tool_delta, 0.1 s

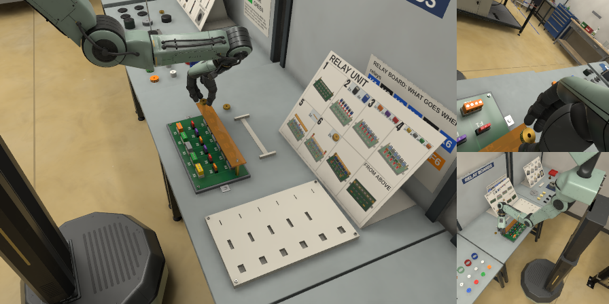R -85 691 946, 0 100 1, -79 0 62, 28, tips 20 33 149, 31 80 150, 8 80 150, -13 49 79. Base. Camera 784, 0 71 71, 100 1 0

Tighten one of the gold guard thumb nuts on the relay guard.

R500500499501501495501t500500500m500500500r500500500
